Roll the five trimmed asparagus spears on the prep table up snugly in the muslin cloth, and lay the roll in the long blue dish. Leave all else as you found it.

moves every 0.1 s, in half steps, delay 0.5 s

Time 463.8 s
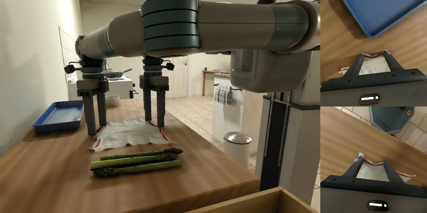C514 R493559418500600500553500415084e484476501 L445559404500600500511500599082e504487343

R504510515500510500506 L491510511500486500506
R504510515501510498500 L491510511500484500500
R506510513501512498506 L492508509500484500506
R506508513501512498500 L492508509500484500500
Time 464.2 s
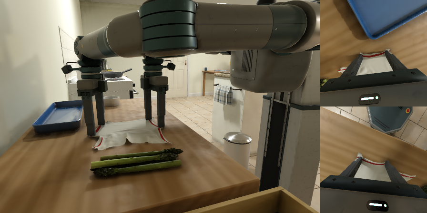C514 R493559420500600500547500412095e484476503 L443559405500600500502500600094e503487345

R506510513501512498506 L493510510500484500505
R504510515501512498500 L493510510500484500500
R506508513501512498506 L493510510500484500506
R504510515500512500500 L492510509500484500500
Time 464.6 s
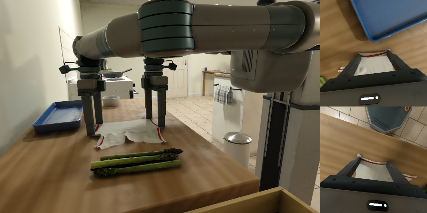C514 R493559422499600500542500409106e484476504 L442559407500600500493500600105e502487347

R506510513500512500507 L492510509500484500507
R506510513501512498500 L492510509500484500500
R506508513501512498506 L492510509500484500506
R506510513501512498500 L491510511499484502500
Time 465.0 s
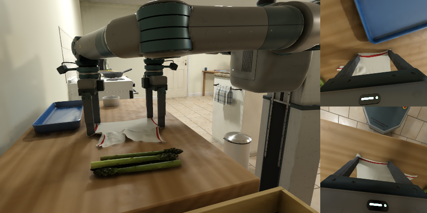C514 R494559423500600500536500407116e484476506 L440559408500600500484500599115e502487349

R505508511 L494510508500486500500
R505508511503506499500 L497510505
R504510508
hold
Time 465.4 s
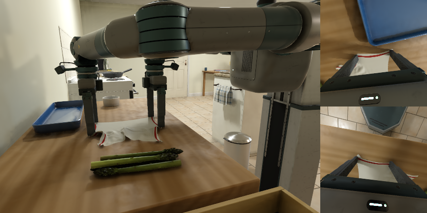C514 R494559425500600500530500405127e484476507 L439559409500600500476500597127e501487351

hold
hold
hold
hold
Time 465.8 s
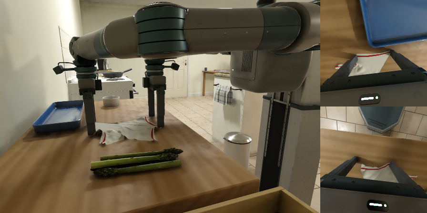C514 R494559426500600499525499403128e484476509 L438559410500600500470500595128e500487353

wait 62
R504502505 L502504501
R504496505 L502496501
R502478504 L502480501
R502462504 L502462501
R502450501 L503448502
R502452501502502501500 L504448501499498502494
R501466503500514500500 L507464497499486502500
R496482502500526500494 L508482491500474500491
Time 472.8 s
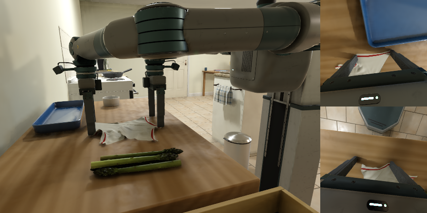C514 R494559426500600499525499403128e484476509 L438559410500600500469500595128e500487353

R488492507500536500500 L512494482500466500500
R483496508500540500495 L519496472500464500494
R476498511502542501500 L527496463500462500500
R472498513502542501497 L533496455500462500494e518496452
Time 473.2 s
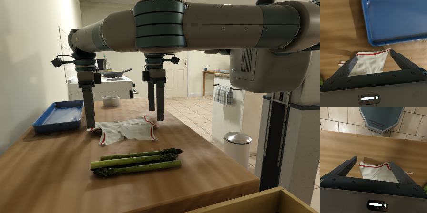C514 R494552426500600500525500403128e484472509 L438552410500600500469500595127e500484352

R468498512502542501500 L538498451500462500500
R464498510500542500500e501498510 L540498447500462500495
R463498509500542500500 L539498449500462500500
R464498507500542500494 L541498450501462498494
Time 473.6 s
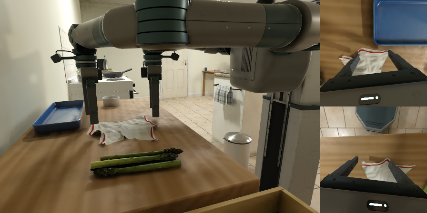C514 R492550427500600500507500400119e484470510 L439550408499600500453500588112e501483349

R465500506500542500500 L542500456501462498500
R467500502500542500500 L540498462501462498496
R468498501500542500500 L536500468500462500500
R469498499502540501496 L533500472500462500496
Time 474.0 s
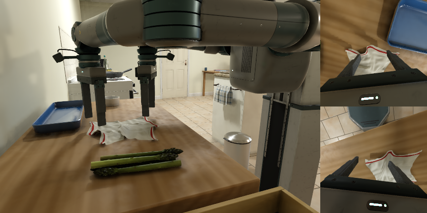C514 R487550429500600501482501402116e484470512 L445550400499600500434500575101e506482339

R471498497501540503500 L533500476500460500500
R469498496501540503497 L533498476500460500496
R469500496499540502500 L533498479501460498500
R469500496500540500500 L534498482501462498496
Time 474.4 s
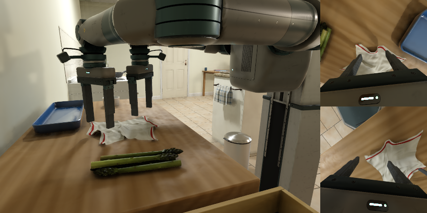C514 R481550429501600501458501409110e484470512 L452550392499600500419499559091e511482330

R470500494500540500500 L534500482499462497500
R468500493499542502495 L536500483498460499496
R467500492501542503500 L537500484500460500500
R467500492501540503500 L539498485500460500496
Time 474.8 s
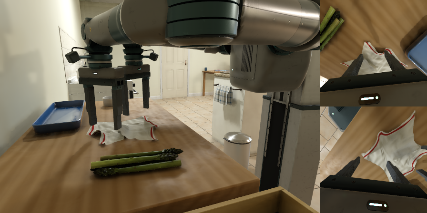C514 R475550429501600502438502422103e484470511 L457550387499600500408499538083e515483324

R467498492499540502500e499504483 L539498488500462500500e517496478
R467498492499540502496e500496478 L538498489500460500496
R467498492499540502500e500496478 L538498494501460498500
R469496492499538502500e498504477 L536498497501462498500
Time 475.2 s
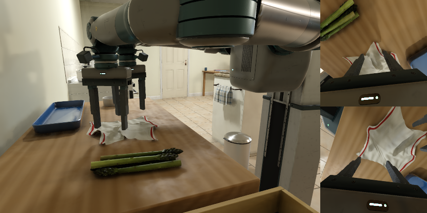C514 R470550427501600501421502439098e484470509 L462550384499600500401499516075e518484319

R479498496499528502500e498506484 L526498501501474498500
hold
hold
hold
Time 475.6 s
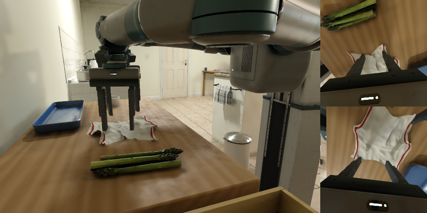C514 R464550426501600501408501460094e484470506 L468550381499600500400499493067e522483315

R502498501500500500500
hold
hold
hold
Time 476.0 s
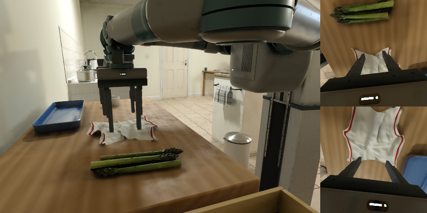C514 R460550424501600501403501477094e484470504 L473550381499600501403499476067e524483312

R501508503500500500503 L501506506497500501504
R502516501 L500516507
R502524501499502502500 L499522509
R503526499499502502495 L496524509
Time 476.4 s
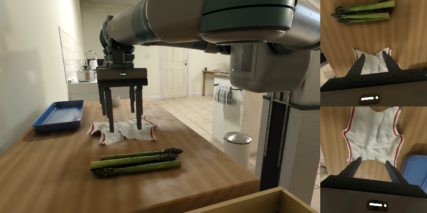C514 R459550424501600501403501477094e484470504 L473550381500600501403500475067e524483312

R502528501 L498524511500498500500
R502526501497502501500 L499522509
R502518501 L500516507
L501508506500500500503
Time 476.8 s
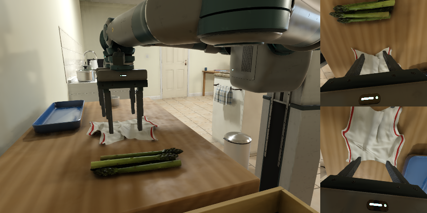C514 R459552424501600501403501477097e484471504 L473552381499600500403499475071e524483313

hold
L502498501500500500495
hold
hold
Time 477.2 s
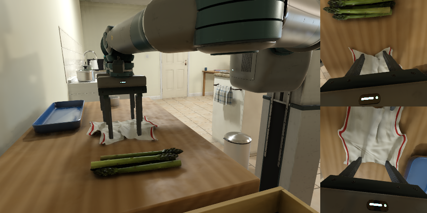C514 R459557424500600500402500478092e484474504 L472556382500600500403500475071e523486314

hold
hold
R502506504 L503506502
R502522504 L503520502
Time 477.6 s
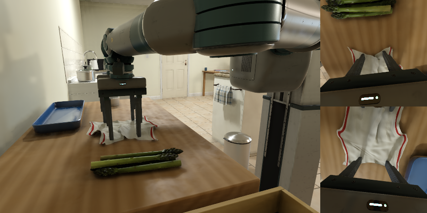C514 R459558424500600500402500478092e484474504 L472557383500600500403500475069e522487315

R503530502 L503530502
R502528501 L502528501
L499526502
R502522501 L499522502
R502520501 L499518502
R502518501 L500516500
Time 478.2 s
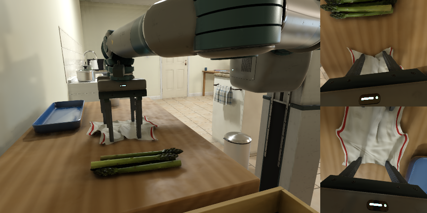C514 R459559424500600500402500479092e484475504 L472559383500600500403500475069e523487314

R502516501 L502514501
hold
R502514501
L501512503
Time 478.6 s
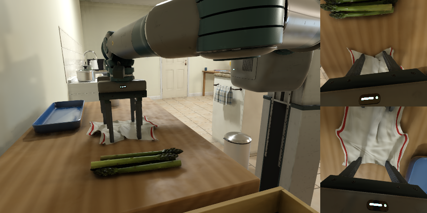C514 R459559424500600500402500478092e484476504 L472559383500600500403500475069e522488315

R502512504500500500505 L500512500499500502505
R501508506 L502512497
R502510508500498500500 L504512493499500502508
R501510510 L507512490
R502512511500498500503 L508510488499498502504
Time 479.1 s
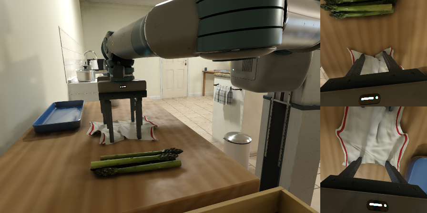C514 R459559424500600500402500479092e484476504 L472559383500600500403500475069e522488315

R502512511502498501500 L506512487
R501514513502498501503 L506512487497500501505
L506512487497500501500
R498514513500498500504 L506512487497500501504
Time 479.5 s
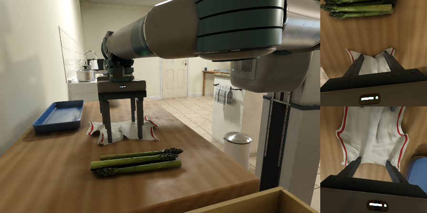C514 R459559424500600500402500478096e484476504 L472559382500600500403500475077e523488314

R498514513 L506512487
R500514514502498501503 L506514487499500502504
R500514514502498501500 L504514486
R500514514502498501504 L504512486497498501505
